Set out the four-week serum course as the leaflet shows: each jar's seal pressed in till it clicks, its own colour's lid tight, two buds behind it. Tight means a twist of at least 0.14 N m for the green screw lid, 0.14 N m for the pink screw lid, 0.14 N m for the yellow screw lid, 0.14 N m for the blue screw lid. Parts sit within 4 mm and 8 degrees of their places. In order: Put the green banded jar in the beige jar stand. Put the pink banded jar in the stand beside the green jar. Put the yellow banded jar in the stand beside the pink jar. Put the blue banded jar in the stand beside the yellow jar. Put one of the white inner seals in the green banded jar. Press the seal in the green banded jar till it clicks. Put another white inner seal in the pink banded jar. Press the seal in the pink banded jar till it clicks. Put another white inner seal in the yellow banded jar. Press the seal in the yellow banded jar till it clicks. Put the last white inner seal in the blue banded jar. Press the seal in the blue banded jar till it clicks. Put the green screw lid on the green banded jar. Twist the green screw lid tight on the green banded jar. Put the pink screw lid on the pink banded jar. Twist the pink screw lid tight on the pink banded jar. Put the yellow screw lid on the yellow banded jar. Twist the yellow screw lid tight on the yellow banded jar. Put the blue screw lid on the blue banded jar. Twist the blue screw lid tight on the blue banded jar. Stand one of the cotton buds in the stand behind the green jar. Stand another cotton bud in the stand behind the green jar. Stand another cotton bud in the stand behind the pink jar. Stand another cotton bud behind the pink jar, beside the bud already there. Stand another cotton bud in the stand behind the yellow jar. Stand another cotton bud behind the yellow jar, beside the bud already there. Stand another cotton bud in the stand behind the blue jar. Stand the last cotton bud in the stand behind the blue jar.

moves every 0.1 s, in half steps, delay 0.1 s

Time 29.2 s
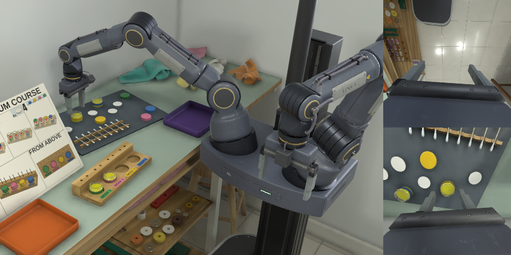C531 R406728653501600500452500412058e469635622 L567678482500600500579500438110e631602523

hold
R502512502
R502528502
R502534500
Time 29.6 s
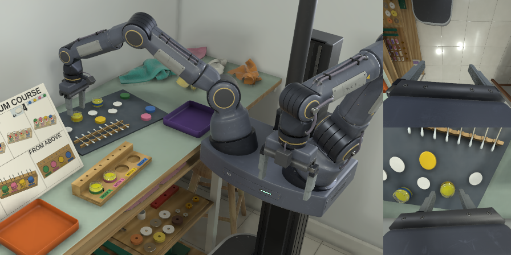C531 R406732653501600500452501412058e468636622 L567678482500600500579500438110e631602523

R504528498
R504518498
R502506498
hold
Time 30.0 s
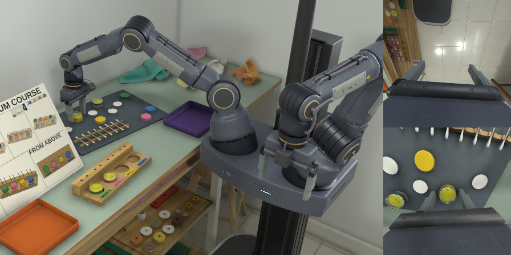C531 R406736653501600500452501412058e467638623 L567678482500600500579500438110e631602523

R502498500
R502498500500500502473
hold
hold
hold
